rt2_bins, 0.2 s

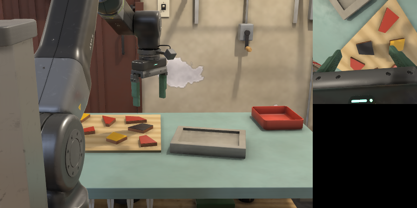R 663 -159 120, -1 -1 -100, -77 64 0, 110. Base. Camera -498 -186 436, 96 1 -28, 0 -100 -1

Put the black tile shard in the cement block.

0 138 143 129 128 128 147 0 128 128 128
